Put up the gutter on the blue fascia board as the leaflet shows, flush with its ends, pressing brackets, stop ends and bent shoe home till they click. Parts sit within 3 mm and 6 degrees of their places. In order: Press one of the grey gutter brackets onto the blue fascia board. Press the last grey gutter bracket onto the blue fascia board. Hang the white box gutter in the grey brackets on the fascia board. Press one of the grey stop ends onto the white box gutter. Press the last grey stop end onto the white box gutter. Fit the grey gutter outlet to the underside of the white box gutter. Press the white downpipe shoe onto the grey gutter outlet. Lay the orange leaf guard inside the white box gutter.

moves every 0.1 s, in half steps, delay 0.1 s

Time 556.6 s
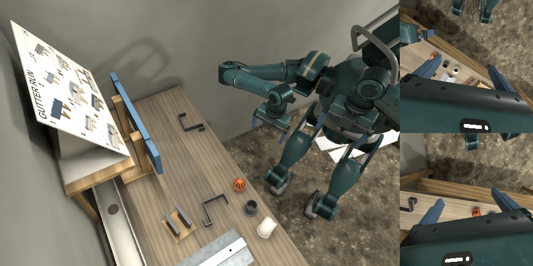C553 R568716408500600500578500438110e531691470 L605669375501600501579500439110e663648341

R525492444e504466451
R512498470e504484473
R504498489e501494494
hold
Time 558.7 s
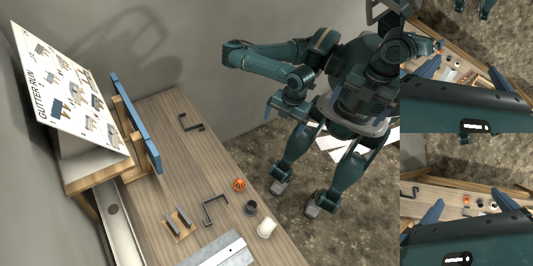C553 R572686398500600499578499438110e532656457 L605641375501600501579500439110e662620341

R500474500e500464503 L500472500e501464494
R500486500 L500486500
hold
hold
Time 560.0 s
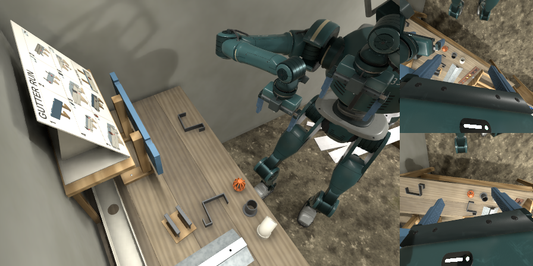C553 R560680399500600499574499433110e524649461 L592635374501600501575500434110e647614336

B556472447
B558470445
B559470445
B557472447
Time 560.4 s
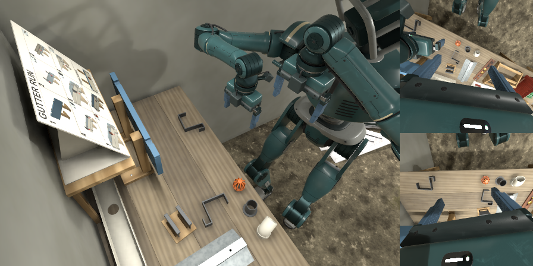C553 R531680405500600499563499423110e504649471 L558635375501600501564500424110e607614329

B552475451
B544478458
B535483467
B525488477
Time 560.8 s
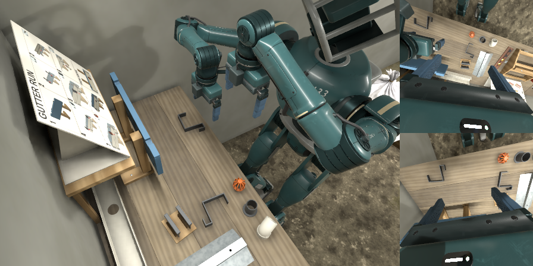C553 R504680414500600499552499414110e487649483 L526635380501600501553500415110e569614328

B514494487
hold
hold
hold
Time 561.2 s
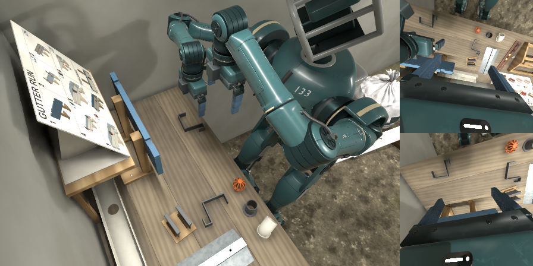C553 R496680418500600499548499412110e482649488 L517635383501600500549500413110e557614329

hold
hold
hold
hold
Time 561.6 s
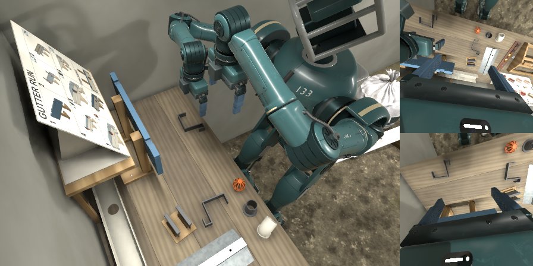C553 R496680417500600499548499412110e483649488 L517635383501600500549500413110e557614329

L499528496500500500460e510498487
L497558487500502500460e522498473
L497584480500502500460e530498464
L497598477500502500460e524508463
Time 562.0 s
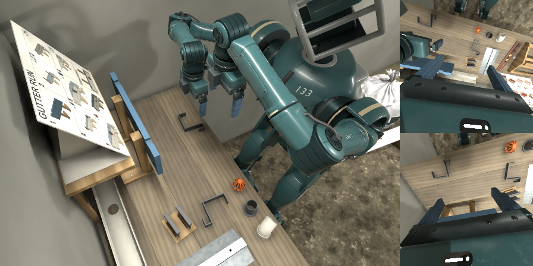C553 R496680418500600499548499412110e482649488 L517641382501600500548500413098e559614326

L497606477500504500460e513530462
L496608475500504500460e501546463
L496610475500502500464e500552464
L497608477500502500500e499552467
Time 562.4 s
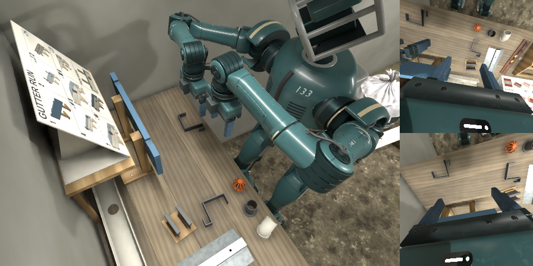C553 R496680417500600499548499412110e482649488 L516662377501600500546499411062e562619319

L497606477500504500500e499556470
L496604475e498566471
L497608474500502500500e500564474
L496606475500502500500
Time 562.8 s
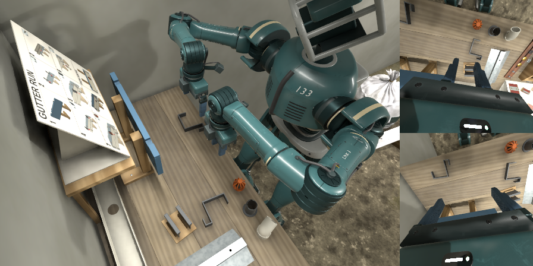C553 R496680417500600499548499412110e482649488 L516685372501600500545500411035e561631312

L497608477500504500500
L496606475
L496608475501502502500
L496606475501504502500
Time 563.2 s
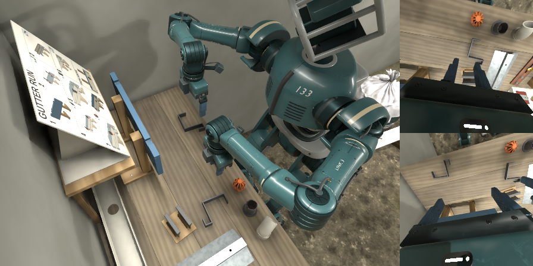C553 R496680417500600499548499412110e482649488 L515708367502600500543499410035e562643309

L497604477
L497600480
L499584486
L498564491498502501500
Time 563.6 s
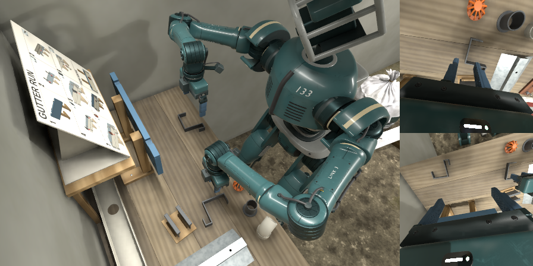C553 R496680417500600499548499412110e482649488 L514730362501600501541500409035e562656307

L499536496
L500512500
hold
hold
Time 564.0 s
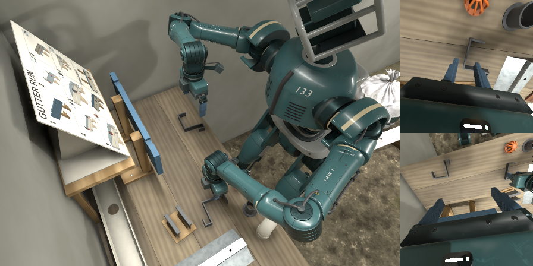C553 R496680417500600499548499412110e482649488 L514739361501600500541500409035e562660308

hold
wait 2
L499522498
L500546497
L500558497e493526511
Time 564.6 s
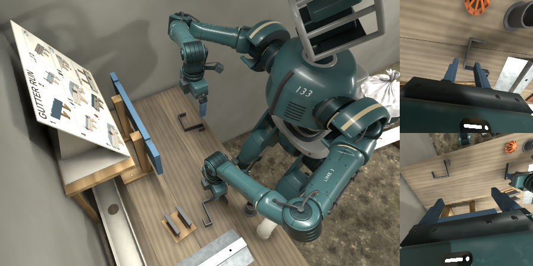C553 R496680417500600499548499412110e482649488 L514742360501600500541500409035e562661308

L499556498500502500500
L500550500
L500544500
L500526500
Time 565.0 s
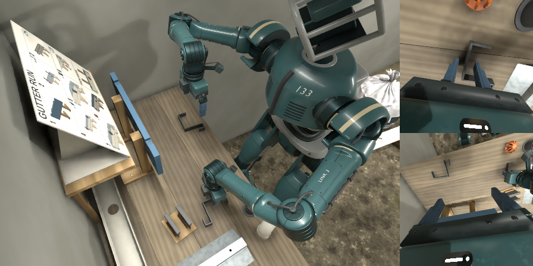C553 R496680417500600499548499412110e482649488 L514753360501600500540500408035e561667310

hold
hold
L500498500500500500464
hold
hold
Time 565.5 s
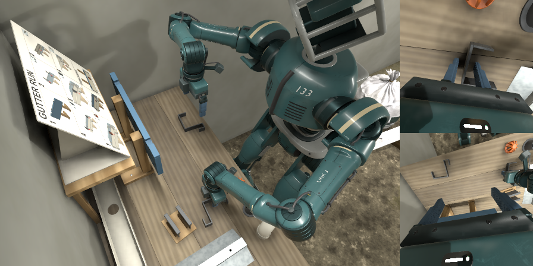C553 R496680417500600499548499412110e482649488 L514755360501600500540500408035e561668311

hold
hold
hold
hold
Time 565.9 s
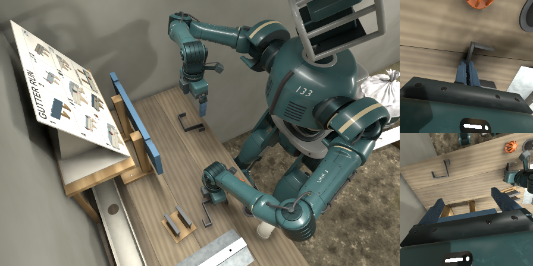C553 R496680417500600499548499412110e482649488 L514755360501600500540500408004e561668311

hold
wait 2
L500474500
L501448502502496499500
L504430505505486496500
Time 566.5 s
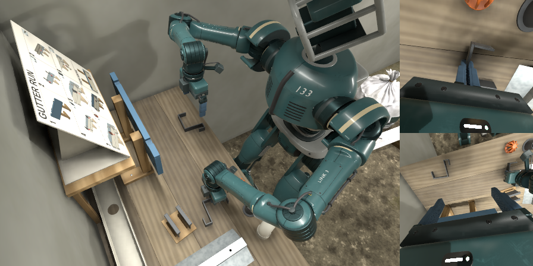C553 R496680417500600499548499412110e482649488 L514752360501600500540500408004e561667310

L506430511509472493500
L509444518516456488500
L510460523518446484500
L513468526519440482500
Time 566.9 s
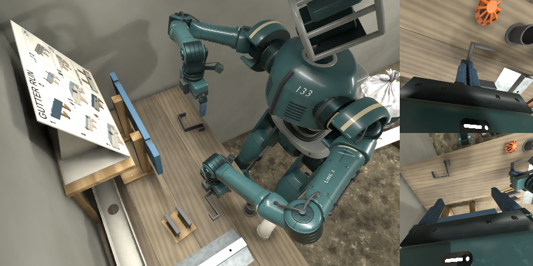C553 R496680417500600499548499412110e482649488 L515739363506599509561504421004e563662307

R502500496498498501460 L511468527519440482500
R513500477491486505460e500486497 L511468527518440481500e513496490
R522498454481472508460e498484488 L511468527518442478500
R534496430472460512460e494492477 L506468523517444474500
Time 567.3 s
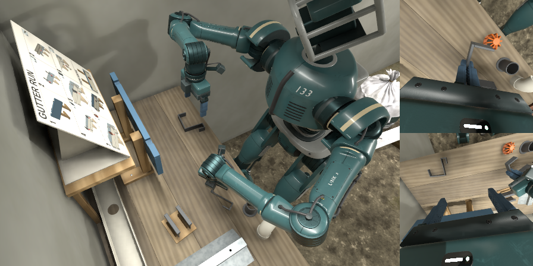C553 R498680414498600495553497416092e482648487 L518732369512596526589501455004e565662305

R541496414466452515464 L499468518515444470500
R545494408464450519500 L490470510511446466500
R546494407463448521500 L484474505511446463500
R543498410466452525500 L476476501511448463500
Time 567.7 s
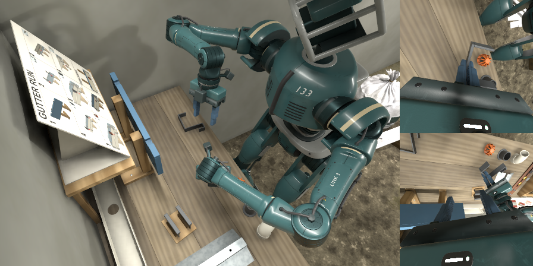C553 R507679397492595469580487441056e481648480 L517725372519589542598482493004e566662305

R541504414467456523500 L473476498510450461500
R528518429475468517500 L470474498509450460500
R513528449485482510500 L469474499509450460500
R500524472494494505500 L470476498509452457500
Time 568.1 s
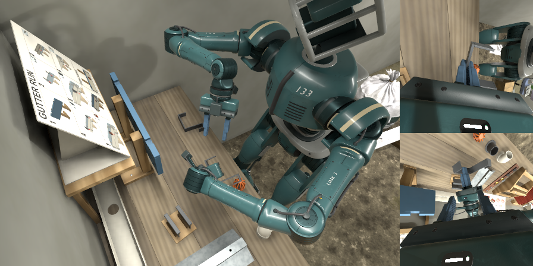C553 R514681380491586449594491467052e480652470 L511720372525579557585454526004e564663307

R500510490 L470476498508454455500
L470474498507456454500
L470474498507458451500
L471474495506460449500
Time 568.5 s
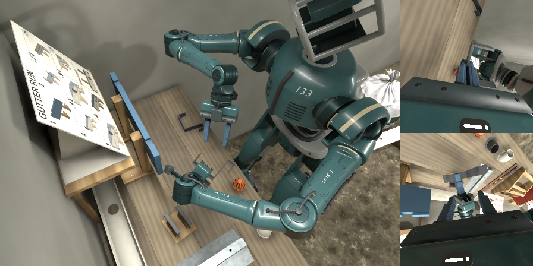C553 R514683378490585448595492469052e480654468 L505715371528566570553429546004e560664310

L471476495506464449500
L475480497505470458500
L482486499504478469500
L490492500500488484500
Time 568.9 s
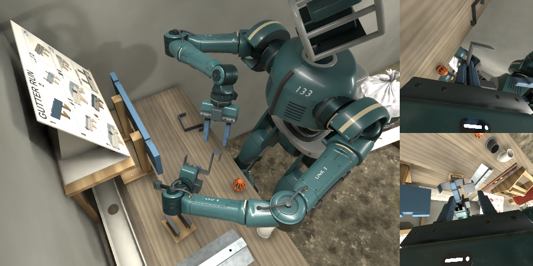C553 R514683378490585448595492469052e480654468 L499710370530553579514416552004e556666315

hold
hold
hold
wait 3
R497514492500498500500
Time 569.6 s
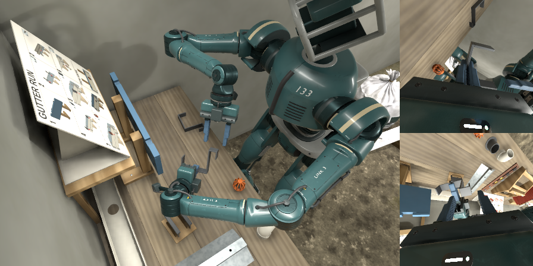C553 R514683378490585448595492469052e480654468 L498709371529552580509415552004e555666316

R493528485499498498500
R493534482
R496534482
R498530481
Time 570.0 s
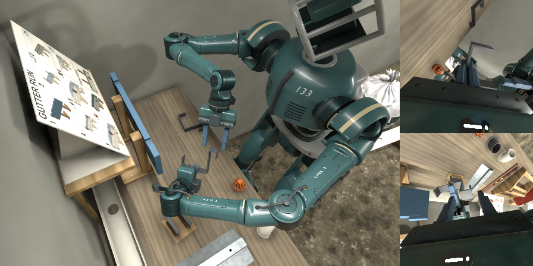C553 R513688376491584447595491469052e480657468 L498709370529552580509415552004e555666316

R498526484
R498514491
hold
hold
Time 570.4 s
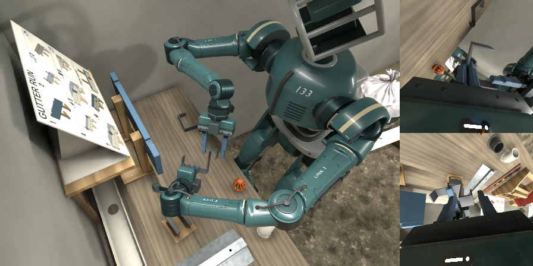C553 R512693373491584447595491470052e480660465 L498709370529552580509415552004e555666316

R500500500500500500460
R500500500500500500460
R500500500500500500460
R500500500500500500462
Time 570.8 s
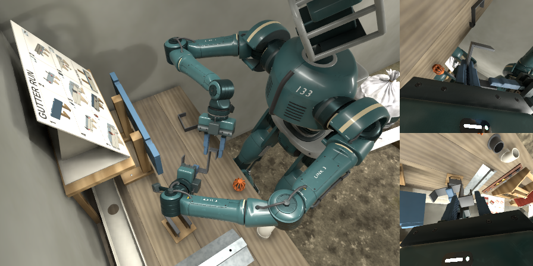C553 R512693373491584447595491470034e480660465 L498709370529552580509415552004e555666316

hold
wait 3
L500500500500500500526
hold
hold
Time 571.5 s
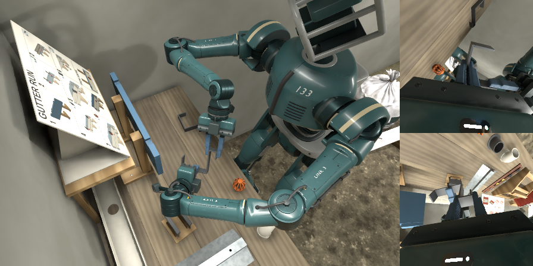C553 R512693372491584447595491470028e480660465 L498709370529552580509415552004e555666316

hold
hold
hold
L496492488
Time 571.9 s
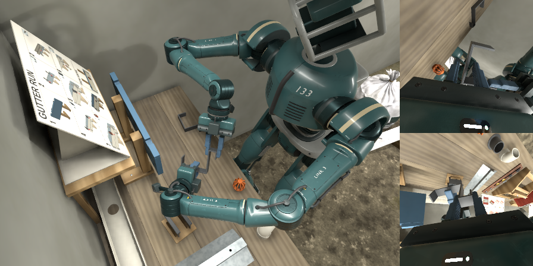C553 R512693373491584447595491469028e480660465 L498709370529552580509415552030e555666316

L488478466
R495488507502506496500 L481468451
R482464519504518489500 L480468449
R469438532505532481500 L485476461
